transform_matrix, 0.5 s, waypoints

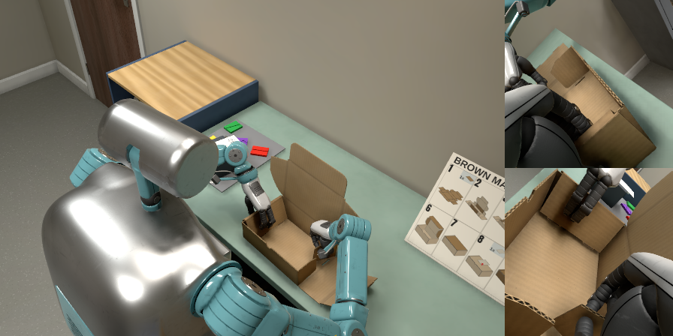R 488 -94 45, 1 0 -100, 32 95 0, 0, tips 18 36 107, 19 50 107, 6 45 62. L 437 103 45, -1 -6 -100, 4 100 -6, 27, tips 15 -25 124, 21 -66 125, 4 -68 125. Base. Camera -238 -596 1146, 50 54 -67, 73 -68 0
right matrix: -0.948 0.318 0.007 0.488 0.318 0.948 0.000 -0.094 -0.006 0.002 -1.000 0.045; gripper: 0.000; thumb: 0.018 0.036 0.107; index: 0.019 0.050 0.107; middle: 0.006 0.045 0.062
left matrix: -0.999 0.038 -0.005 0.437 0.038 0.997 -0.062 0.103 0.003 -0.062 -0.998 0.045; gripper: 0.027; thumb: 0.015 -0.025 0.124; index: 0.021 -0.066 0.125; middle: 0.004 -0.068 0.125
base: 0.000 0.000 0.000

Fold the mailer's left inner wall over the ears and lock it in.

right matrix: -0.948 0.317 0.006 0.489 0.317 0.948 0.002 -0.093 -0.005 0.004 -1.000 0.044; thumb: 0.021 0.053 0.099; index: 0.024 0.034 0.090; middle: 0.006 0.045 0.063
left matrix: -0.999 0.038 -0.004 0.437 0.037 0.998 0.055 0.105 0.006 0.054 -0.999 0.027; gripper: 0.019; thumb: 0.016 -0.029 0.123; index: 0.021 -0.061 0.125; middle: 0.004 -0.065 0.124
base: 0.000 0.001 0.000
